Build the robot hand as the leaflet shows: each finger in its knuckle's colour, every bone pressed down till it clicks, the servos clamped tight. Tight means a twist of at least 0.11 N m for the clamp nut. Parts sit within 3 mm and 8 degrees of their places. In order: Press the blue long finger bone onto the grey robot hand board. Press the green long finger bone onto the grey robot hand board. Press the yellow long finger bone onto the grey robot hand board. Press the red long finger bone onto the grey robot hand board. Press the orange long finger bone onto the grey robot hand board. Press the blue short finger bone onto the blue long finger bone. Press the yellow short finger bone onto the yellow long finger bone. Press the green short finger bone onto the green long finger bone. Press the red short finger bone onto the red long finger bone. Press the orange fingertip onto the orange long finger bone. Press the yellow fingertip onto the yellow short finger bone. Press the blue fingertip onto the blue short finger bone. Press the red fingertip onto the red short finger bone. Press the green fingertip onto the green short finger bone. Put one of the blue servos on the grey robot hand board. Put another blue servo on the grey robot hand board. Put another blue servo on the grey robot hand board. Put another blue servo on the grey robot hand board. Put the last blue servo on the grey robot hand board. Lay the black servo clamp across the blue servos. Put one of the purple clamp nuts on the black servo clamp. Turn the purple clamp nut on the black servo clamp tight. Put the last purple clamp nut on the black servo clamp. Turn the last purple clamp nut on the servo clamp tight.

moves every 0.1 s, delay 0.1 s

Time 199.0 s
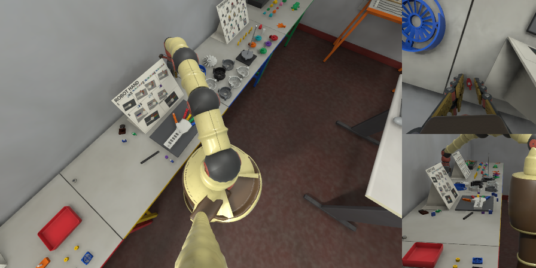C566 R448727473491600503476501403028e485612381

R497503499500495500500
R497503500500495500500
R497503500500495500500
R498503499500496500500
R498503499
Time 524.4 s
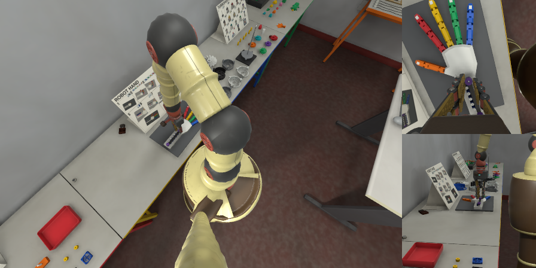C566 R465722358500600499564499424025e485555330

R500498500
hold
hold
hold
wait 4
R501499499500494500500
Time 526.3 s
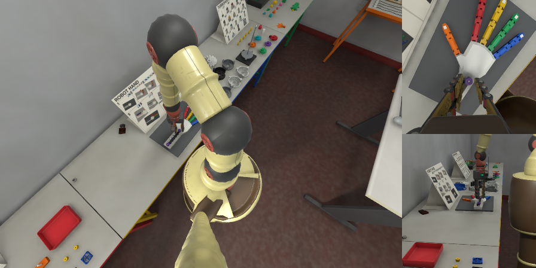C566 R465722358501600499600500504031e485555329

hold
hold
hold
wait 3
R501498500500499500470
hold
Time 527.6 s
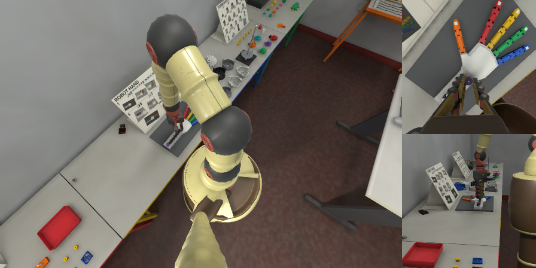C566 R465722358501600499598499518019e485555329

R501499499
hold
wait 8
R501499500
hold
hold
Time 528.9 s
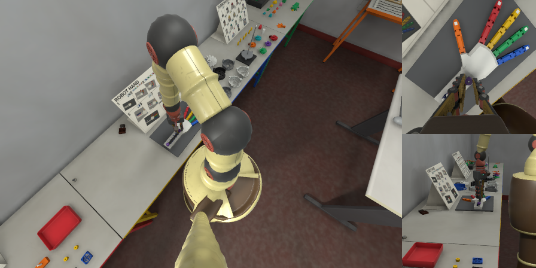C566 R465722358501600499598499518019e485555329

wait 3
R501499500501503500500
R501499500501507500500
R500498500500510500500
R500498499500510501500
R500498499500508501500
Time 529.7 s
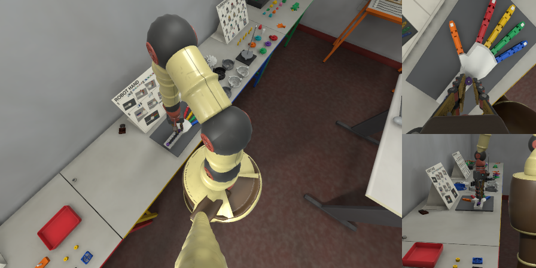C566 R465722358501600499600499509019e485555329

R501498499500506500500
R500498500500505500500
R500498500500505500500
R501498500500504500500
R501498500500504500500
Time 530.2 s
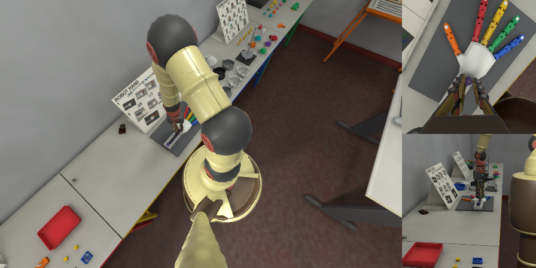C566 R465722358501600499600499500019e485555329

R501499500500504500500
R501499499500505500500
R501499499500499500500
hold
hold
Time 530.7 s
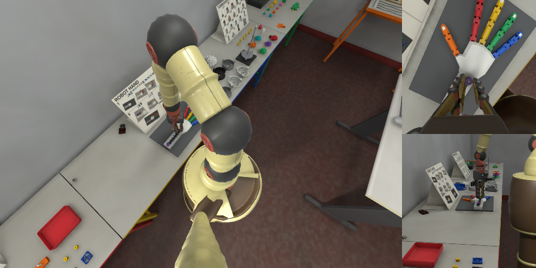C566 R465722358501600499600499497019e485555329

hold
hold
R501499499500500500514
R501499499500500500512
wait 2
R500498500
hold
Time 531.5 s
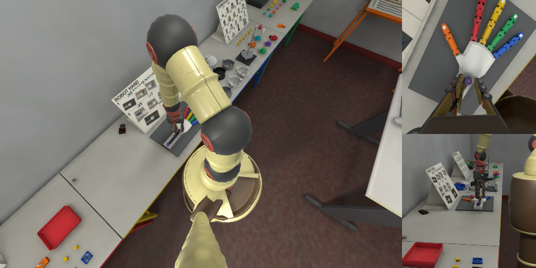C566 R465722358501600499600499497031e485555329

hold
hold
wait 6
R501499500500497500500
R501499500500489500500
R501499499500483500500
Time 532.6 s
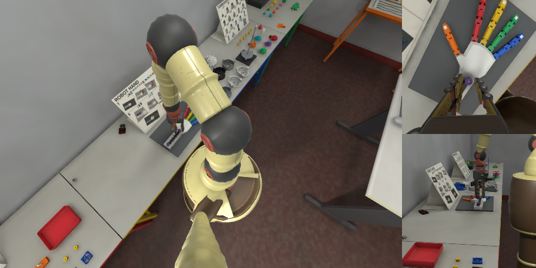C566 R465722358501600499600499500031e485555329

R501498499500484500500
R501498499500491500500
hold
R500499500
hold
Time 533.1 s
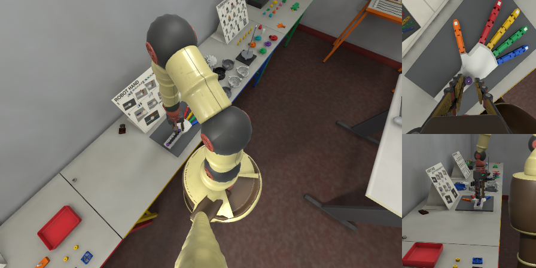C566 R465722358501600499598499518031e485555329

hold
hold
hold
R501498499500500501470
hold
R501499499500500500500
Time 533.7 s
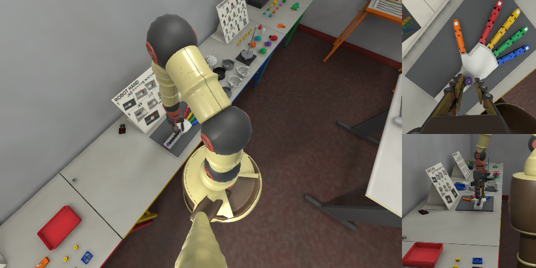C566 R465722358501600499598500518031e485555329

hold
R500499500
hold
hold
hold
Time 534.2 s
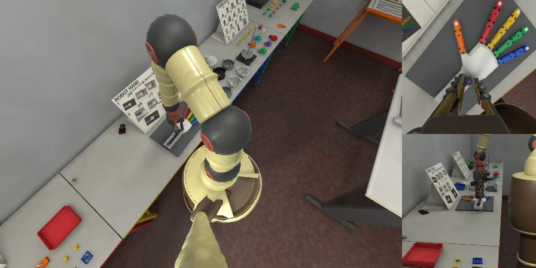C566 R465722358501600499598499518021e485555329

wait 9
R501498499
hold
hold
hold
hold
hold
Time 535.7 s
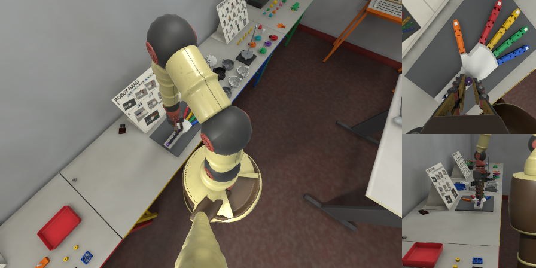C566 R465722358501600499598499518019e485555329

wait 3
R501498499500502500500
R501498499500506500500
R501498500500510500500
R501499500500498500500
hold
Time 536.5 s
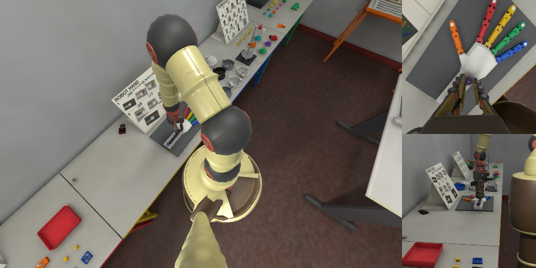C566 R465722358501600499599499510019e485555329

hold
hold
hold
R501499499500499500514
R501499499500499500512
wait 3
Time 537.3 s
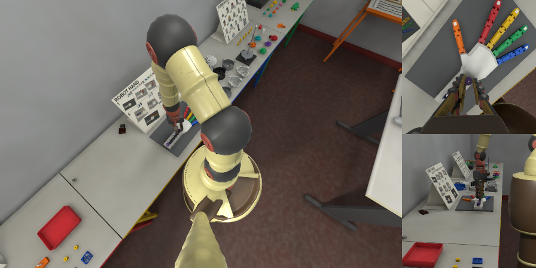C566 R465722358501600499599499517019e485555329

R500498500
hold
hold
hold
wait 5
R502485499
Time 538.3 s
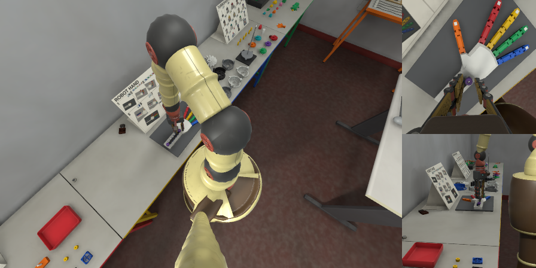C566 R465722358501600499598499517031e485555329

R503471499
R505458499
R508454497501500501540
R510452495501500501540
R510455494500500501540
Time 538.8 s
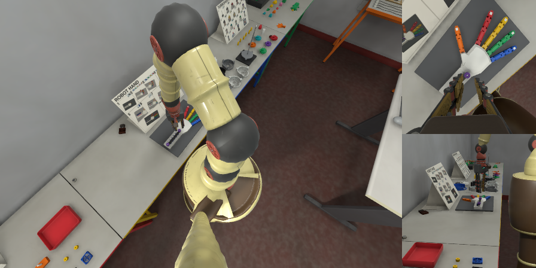C566 R467708358500600500598500518031e492545320

R509464495500500500540
R507473497500500500540
R505481497500500499540
R504485497499500500540
R503491497499500500540
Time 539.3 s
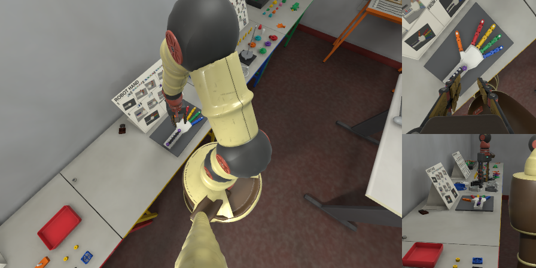C566 R470692356499600501598501517049e502535307

R502496499500500500540
R501499500500500499540
R501499500500500500540
R501498500500500500540
R501499499500500500538
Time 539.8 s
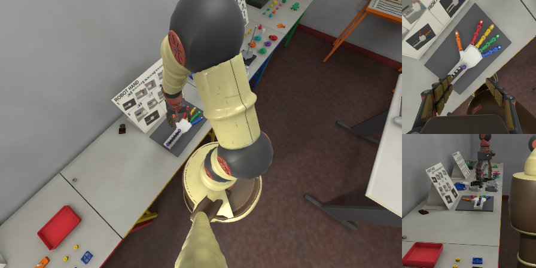C566 R470690356500600500598500518094e503534306

hold
hold
hold
hold
hold
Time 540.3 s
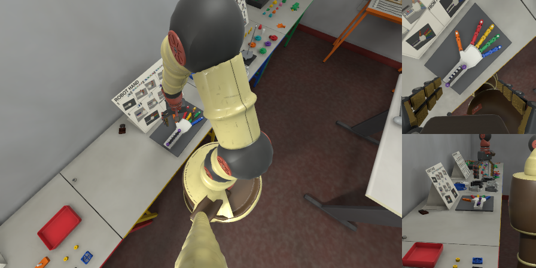C566 R470690355500600500598500518132e503535306

hold
hold
hold
hold
hold
